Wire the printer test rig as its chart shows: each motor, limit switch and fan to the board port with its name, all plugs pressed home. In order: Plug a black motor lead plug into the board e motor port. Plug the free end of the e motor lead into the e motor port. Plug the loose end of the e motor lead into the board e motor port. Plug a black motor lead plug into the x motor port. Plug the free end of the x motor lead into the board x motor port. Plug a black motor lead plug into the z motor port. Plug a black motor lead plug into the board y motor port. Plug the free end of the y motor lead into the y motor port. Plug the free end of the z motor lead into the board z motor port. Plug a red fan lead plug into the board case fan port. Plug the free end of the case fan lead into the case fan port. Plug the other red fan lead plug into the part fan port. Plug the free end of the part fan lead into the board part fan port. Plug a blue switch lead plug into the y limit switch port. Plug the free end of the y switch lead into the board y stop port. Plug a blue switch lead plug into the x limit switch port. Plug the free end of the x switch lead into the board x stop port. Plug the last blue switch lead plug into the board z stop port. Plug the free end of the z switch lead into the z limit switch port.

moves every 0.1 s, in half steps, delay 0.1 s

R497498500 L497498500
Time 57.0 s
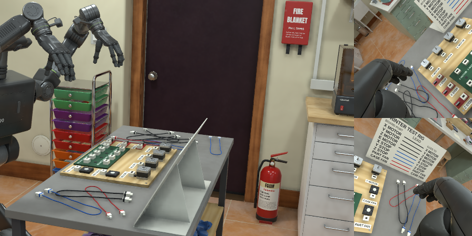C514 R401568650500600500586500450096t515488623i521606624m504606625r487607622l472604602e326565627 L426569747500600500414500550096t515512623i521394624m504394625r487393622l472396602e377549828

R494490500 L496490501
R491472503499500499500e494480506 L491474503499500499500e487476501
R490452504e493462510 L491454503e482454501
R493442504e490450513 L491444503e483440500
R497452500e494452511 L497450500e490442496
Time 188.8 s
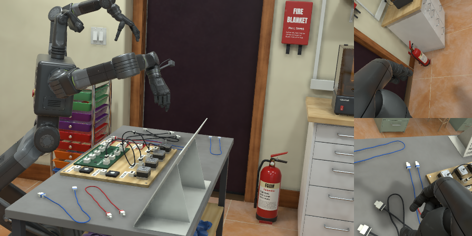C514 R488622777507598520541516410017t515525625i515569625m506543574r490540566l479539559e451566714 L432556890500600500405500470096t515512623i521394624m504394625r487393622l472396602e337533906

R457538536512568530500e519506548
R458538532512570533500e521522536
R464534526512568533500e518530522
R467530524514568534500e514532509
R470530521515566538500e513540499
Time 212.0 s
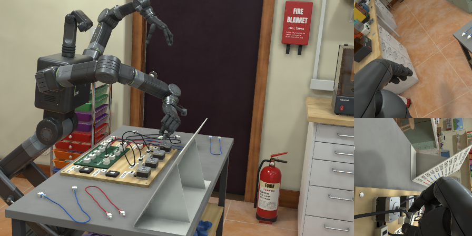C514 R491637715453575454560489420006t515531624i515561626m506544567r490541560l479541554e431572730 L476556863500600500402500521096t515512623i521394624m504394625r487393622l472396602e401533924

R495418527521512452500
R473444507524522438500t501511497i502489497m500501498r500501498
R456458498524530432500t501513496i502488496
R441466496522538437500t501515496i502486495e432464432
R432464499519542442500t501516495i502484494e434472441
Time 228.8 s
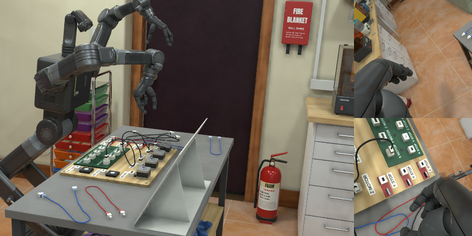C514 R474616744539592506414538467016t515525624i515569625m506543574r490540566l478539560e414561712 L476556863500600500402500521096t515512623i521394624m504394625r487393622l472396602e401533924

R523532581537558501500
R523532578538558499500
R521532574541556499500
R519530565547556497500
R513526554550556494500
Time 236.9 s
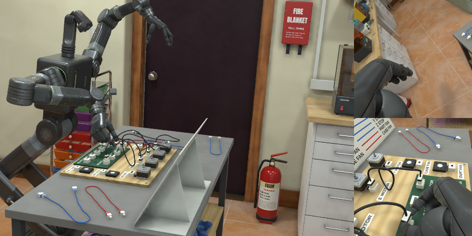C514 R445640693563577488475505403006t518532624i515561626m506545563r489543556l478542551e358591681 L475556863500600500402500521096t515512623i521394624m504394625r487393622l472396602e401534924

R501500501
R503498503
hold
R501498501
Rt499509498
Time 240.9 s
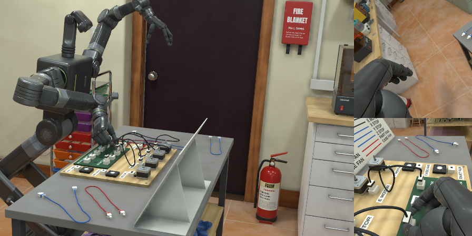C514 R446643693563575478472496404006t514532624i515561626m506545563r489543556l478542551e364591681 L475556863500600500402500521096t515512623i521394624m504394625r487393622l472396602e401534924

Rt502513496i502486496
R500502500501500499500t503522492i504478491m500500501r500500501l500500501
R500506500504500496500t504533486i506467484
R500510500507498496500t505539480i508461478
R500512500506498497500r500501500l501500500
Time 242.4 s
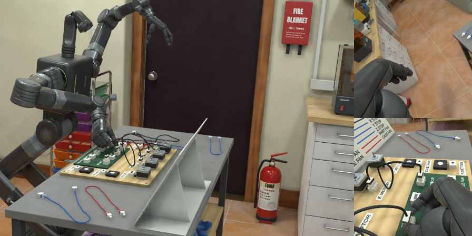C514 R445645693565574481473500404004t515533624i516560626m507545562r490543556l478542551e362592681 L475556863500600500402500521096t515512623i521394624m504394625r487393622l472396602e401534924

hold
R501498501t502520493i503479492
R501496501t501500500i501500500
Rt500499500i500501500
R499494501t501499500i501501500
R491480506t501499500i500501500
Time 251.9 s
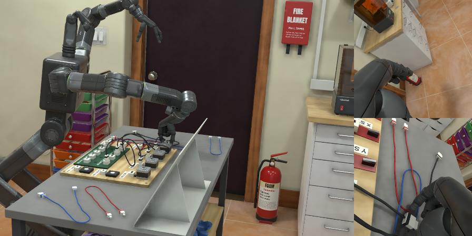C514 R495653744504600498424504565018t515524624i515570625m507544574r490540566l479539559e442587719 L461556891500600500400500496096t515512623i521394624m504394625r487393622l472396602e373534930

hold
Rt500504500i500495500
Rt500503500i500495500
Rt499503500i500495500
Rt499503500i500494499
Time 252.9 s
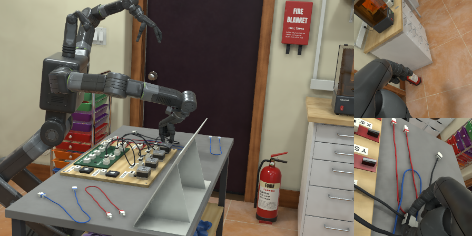C514 R495653744504600498424504565008t515530624i515561626m507544574r490540565l479540559e442587719 L461556891500600500400500496096t515512623i521394624m504394625r487393622l472396602e373534930

Rt500507498i501493498m500500497r500500497
Rm500500497r500500497l501501498
Rm500500497l501501498
R499482501m500500497r500501498
R499458501499500499500
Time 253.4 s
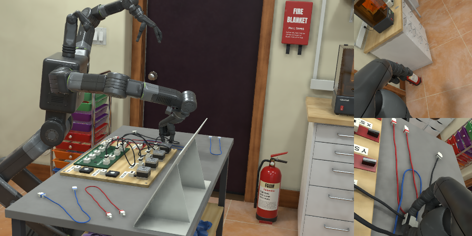C514 R495653744504600498424504565007t515530624i516560626m507544569r490540561l479540555e442587719 L461556891500600500400500496096t515512623i521394624m504394625r487393622l472396602e373534930

R499456501
R497476500m500500498r500501498l500500499
hold
hold
hold
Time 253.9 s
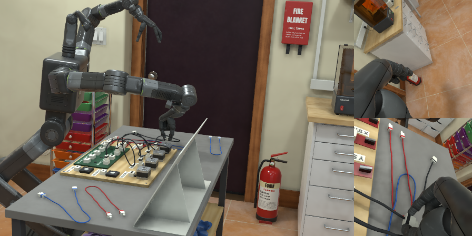C514 R495647744504600497424505565007t515530624i516560625m507544566r490541559l479541554e441584719 L461556891500600500400500496096t515512623i521394624m504394625r487393622l472396602e373534930

hold
R491460522501504501500
R482426548500508503500
R470432579500510500500e486454494
R460468600500512500500
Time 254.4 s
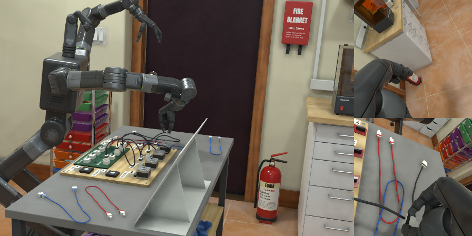C514 R493638750503600497426504567007t515530624i516560625m507544566r490542559l479541553e440581718 L461556890500600500400500496096t515512623i521394624m504394625r487393622l472396602e373534930

R459502610500514500500
R463524603501512501500
R472558575501508501500
R482582542501506501500
R493574513
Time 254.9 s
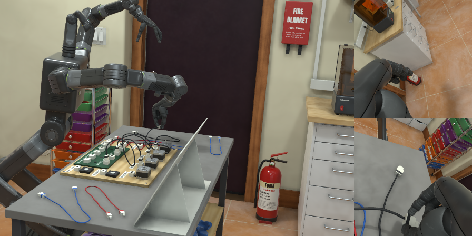C514 R485644773503600496432505574007t515530624i516560625m507544566r490542559l479541553e440578719 L461556891500600500400500496096t515512623i521394624m504394625r487393622l472396602e374534930

R497550503503500497500
R497522497514500486500
R493506496526500475500
R490500490535500464500
R490502490540498458500
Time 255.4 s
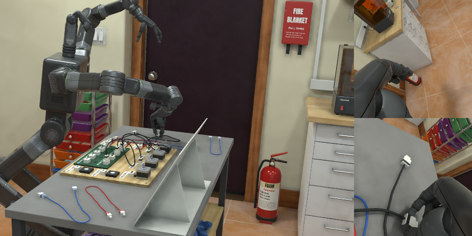C514 R484653775514599508434503575007t515530624i516560625m507544566r490542559l479541553e438584714 L461556891500600500400500496096t515512623i521394624m504394625r487393622l472396602e373534930

R490504490543498455500
R492506491545498457500
R493508493545500457500e430542445
R493508493543500458500
R494506494535500464500
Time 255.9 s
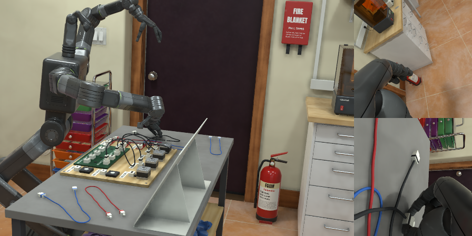C514 R483653774548577541434501575007t514530624i516560625m507544566r490542559l479541553e420593697 L461556891500600500400500496096t515512623i521394624m504394625r487393622l472396602e374534930

R496506496524498474500
R499504499514498486500
hold
hold
R501500501500500500500
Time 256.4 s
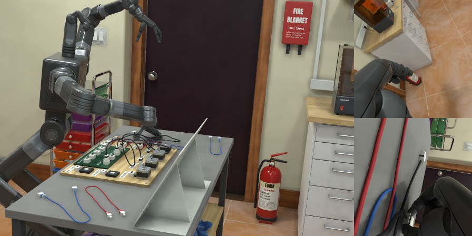C514 R483653773559562553433500574007t514530624i516560625m507544566r490542559l479541553e412599692 L461556891500600500400500496096t515512623i521394624m504394625r487393622l472396602e373534930

hold
R496488499t502511498i502490497
R489470494t503517495i503484494
R479442495t503519494i503482493m500501498r500501499l500501499
R470414501t503519494i503481493r500501498l500501498
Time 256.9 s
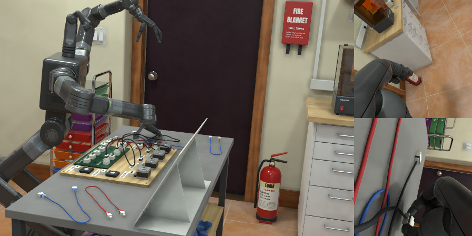C514 R482650773559562553433500575006t515531624i516560625m507544566r490542559l479541553e410598691 L461556891500600500400500496096t515512623i521394624m504394625r487393622l472396602e374534930

R466394508m500501498
R466390514m500500498r499501498
R466390519l500500499
R467392524e487470496
R471404522
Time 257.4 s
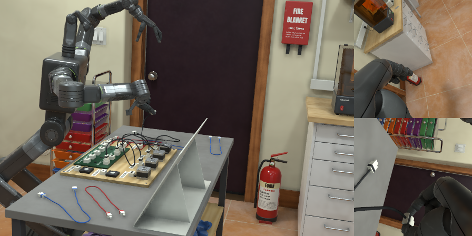C514 R474624775559562552433500575006t515531624i517559626m507545563r490543556l478542551e403592688 L460556891500600500400500496096t515512623i521394624m504394625r487393622l472396602e374534930

R476422518
R486452511
R494476506501500501500
hold
hold
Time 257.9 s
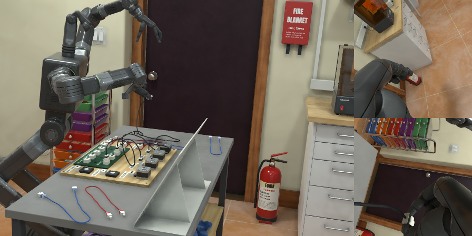C514 R469610778559562552433500575006t515531624i517559626m507545563r489543556l478542551e402588688 L460556891500600500400500496096t515512623i521394624m504394625r487393622l472396602e373533930

hold
hold
hold
R501500501
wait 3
B497500496
B490501482
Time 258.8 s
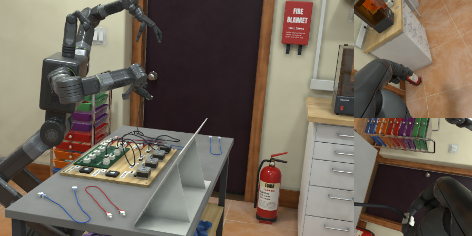C514 R470610779558562553433499575006t515531624i517559626m507545563r489543556l478542551e402588688 L461556891500600500400500496096t515512623i521394624m504394625r487393622l472396602e373534930

B481503464
B472505448
B466507440
B466507438
B470506445
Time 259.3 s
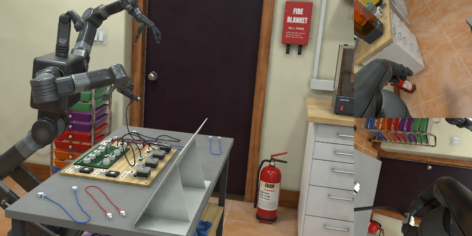C514 R452610766565562544444499583006t515531624i517559626m507545563r489543556l478542551e372588685 L458556878500600500400500510096t515512623i521394624m504394625r487393622l472396602e377534930

Rt504519494i502482493 B476504456
B486502475
hold
hold
hold
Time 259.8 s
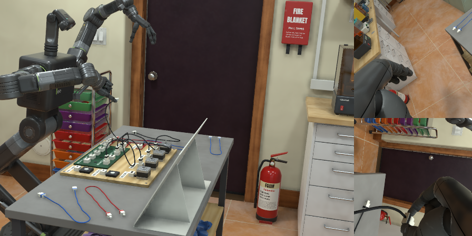C514 R433610757570562535455499590006t517531624i516559625m507545563r489543556l478542551e345588687 L454556867500600500403500522096t515512623i521394624m504394625r487393622l472396602e382533928

hold
hold
hold
Rt501519493
hold
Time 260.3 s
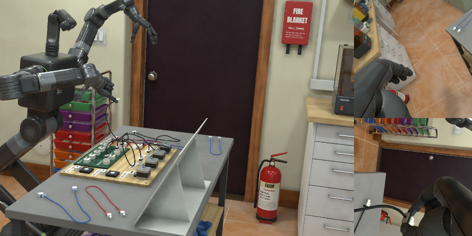C514 R435610757570562536455499589006t517531624i516559625m507545563r489543556l478542551e346588687 L455556867500600500403500522096t515512623i521394624m504394625r487393622l472396602e381534928

hold
R499476496496498499500
R497450489490496496500
R496416476480490491500
R498400463471482487500t500519494
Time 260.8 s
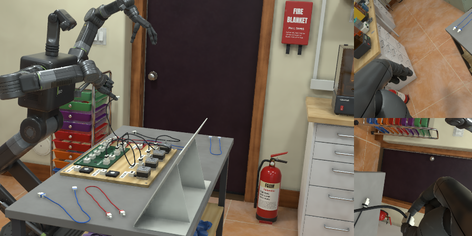C514 R434606755570562535454503589006t517531624i516559625m507545563r489543556l478542551e346587687 L455556867500600500403500522096t515512623i521394624m504394625r487393622l472396602e381534928

R501410446456474484500
R505440431447470479500
R508474417441468479500
R509498405439468481500e510474507
R507514398442470484500
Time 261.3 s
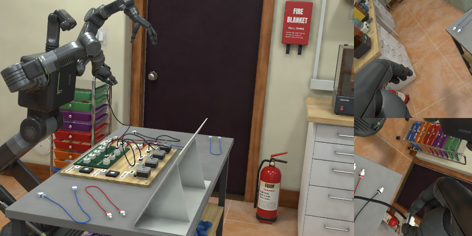C514 R435589740573563527440541569006t516531624i516559625m507545563r489543556l478542551e352578689 L455556867500600500403500522096t515512623i521394624m504394625r487393622l472396602e381534928

R507520393444472485500
R509524388446472488500
R510524387446474491500
R510526384446474491500
R512526386446474491500
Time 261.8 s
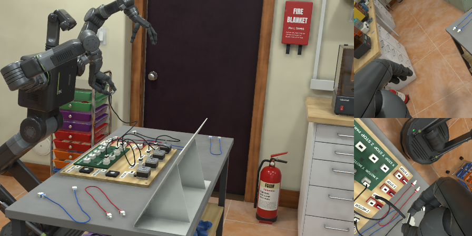C514 R437593713576563516435571525006t516531624i516559625m507545563r489543556l478542551e351577689 L455556867500600500403500522096t515512623i521394624m504394625r487393622l472396602e381533928

R510524387446474493500
R509524386445472495500e483504497
R509524388443472496500
R512524391442472495500
R512524397439470498500
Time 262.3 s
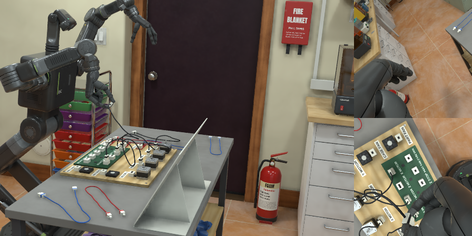C514 R439599684577564505439576475006t515531624i516559625m507545563r489543556l478542551e348579688 L455556867500600500403500522096t515512623i521394624m504394625r487393622l472396602e381533928

R511522405435468499500
R511522417434468500500
R511522428432466502500
R514526439429464505500
R519534451431466506500
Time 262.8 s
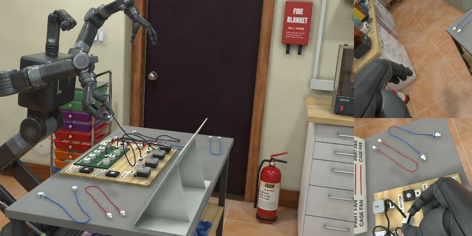C514 R442605660578563492454548425006t515531624i516559625m507545563r489543556l478542551e342585687 L455556867500600500403500522096t515512623i521394624m504394625r487393622l472396602e381533928

R533556457438470507500
R544578460450476506500
R559600463470484504500e542508501
R567610466487494501500e569506505
R566604470e576508510
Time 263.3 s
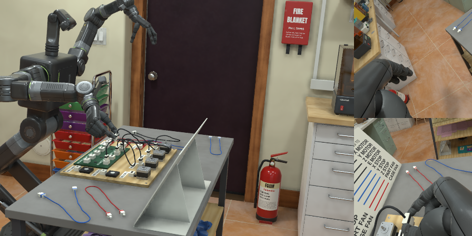C514 R451621647577561482473506404006t515531624i516559625m507545563r489543556l478542551e343590687 L455556867500600500403500522096t515512623i521394624m504394625r487393622l472396602e381533928

R556594477
R537564486
R523542495
R510518499
hold
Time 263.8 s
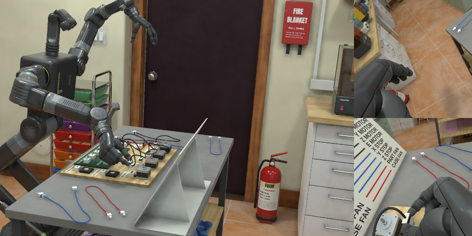C514 R463641641577560481473504404006t515531624i516559625m507545563r489543556l478542551e358593689 L455556867500600500403500522096t515512623i521394624m504394625r487393622l472396602e381533928

hold
hold
hold
hold
R499496501
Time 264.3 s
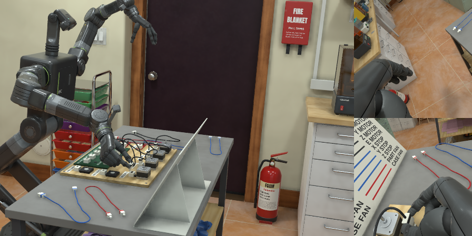C514 R464642641577560481473504404006t515531624i516559625m507545563r489543556l478542551e359593689 L455556867500600500403500522096t515512623i521394624m504394625r487393622l472396602e381533928

hold
hold
R503498506496500496500
R507500507493500493500
R508504509490500493500
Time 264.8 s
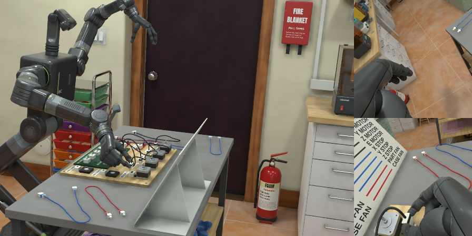C514 R464642642578559480473503404006t515531624i516559625m507545563r489543556l478542551e359593689 L455556867500600500403500522096t515512623i521394624m504394625r487393622l472396602e381533928

R506502506490500493500
hold
R500498503
hold
hold
R500500503499498499500
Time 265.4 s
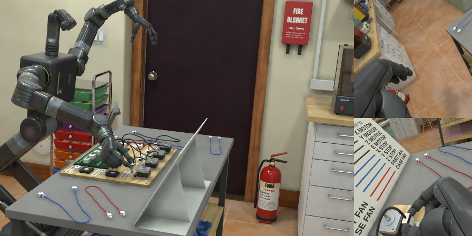C514 R465643642580555477473500404006t515531624i516559625m507545563r489543556l478542551e360595689 L455556867500600500403500522096t515512623i521394624m504394625r487393622l472396602e381533928

R500504503
R499506501501498499500
R499506501
R499504501
hold
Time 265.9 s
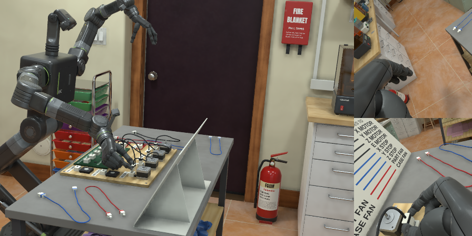C514 R466644643581554479474500403006t515531624i516559625m507545563r489543556l478542551e360595689 L455556867500600500403500522096t515512623i521394624m504394625r487393622l472396602e381533928

Rt500519494
hold
hold
R499500501500500508500t500517495i503484494
R499500501501498516500t500515496i503485495
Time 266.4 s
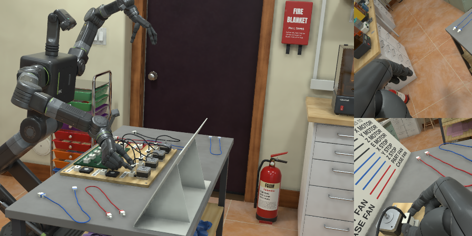C514 R465644643581554478474500403006t515531624i516559625m507545563r489543556l478542551e360596689 L455556867500600500403500522096t515512623i521394624m504394625r487393622l472396602e381533928

R500498503503498517500t499514496i502487495
R500498503503498514500t499513496i501488496
R500500503501498510500
R499500501t500512496i502488496
R499500501501500501500t500511497
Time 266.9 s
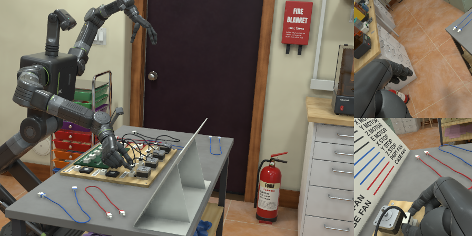C514 R465644643575563480476499403006t515531624i516560626m507545563r489543556l478542551e361594690 L455556867500600500403500522096t515512623i521394624m504394625r487393622l472396602e381533928

Ri502489496
hold
R500502500501502501500t501520493i503480492m500500501r500500501l501500501
R499504501503506500500t503533486i506468484m500500502
R499508501503506500500t505539481i508463479m500500501
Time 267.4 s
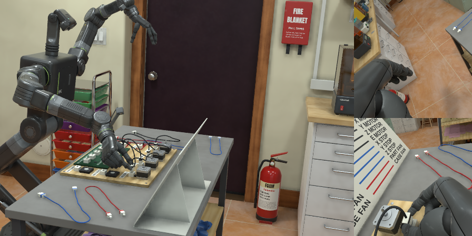C514 R465644643575564481475500403006t515531624i516560625m507545563r489543556l478542551e361594690 L455556867500600500403500522096t515512623i521394624m504394625r487393622l472396602e381533928

R500514503r500500499
R501518501t504538481l500500499
R501520501501500501500m499500499
R501520501
hold
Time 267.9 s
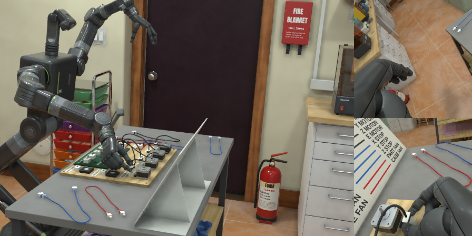C514 R465646643574564479473501404005t516532624i516559625m507545564r490543556l478542551e363594690 L455556867500600500403500522096t515512623i521394624m504394625r487393622l472396602e381533928

R500510503
R500506500
R500504500
R499500501
R499498501
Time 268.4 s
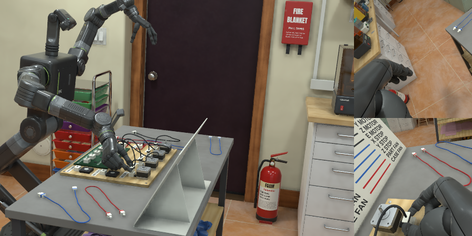C514 R465646643574564480473501404005t515532624i516559625m506545563r490543556l478542551e363594690 L455556867500600500403500522096t515512623i521394624m504394625r487393622l472396602e381533928

hold
hold
R500498503t503529488i506470486
R500496503t501510497i502489497
Rt500499500i500501500
R497492503t500499500
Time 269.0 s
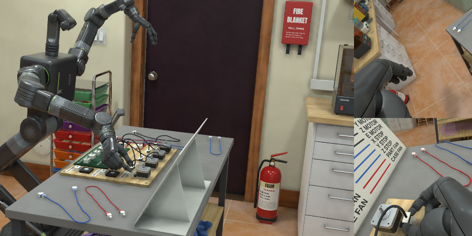C514 R465646643574564480473501404006t515532624i516560626m506545563r490543556l478542551e363594690 L455556867500600500403500522096t515512623i521394624m504394625r487393622l472396602e381533928

R490478507t500498500i499501500
R477458511t500498500i499501500
R459424521t500495500i500504499m500500502r500499501l500499501e442476486
R443398527t500494500i500507499r500497503e427472485
R436386534500498500500m500499507r500498506l501498505e418476487
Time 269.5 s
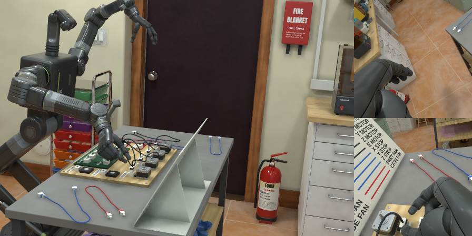C514 R459636645574564480473501404012t515527624i515564625m506545564r490542556l478541551e356592688 L455556867500600500403500522096t515512623i521394624m504394625r487393622l472396602e381533928

R437384536497494503500m500499504l501499504
R451400533483480514500m500499507r500500503l501498504
R467420529468466528500m500500505r500500502l501500504
R487442529460454536500m500500505r500500502
R505456534460448536500r500500502
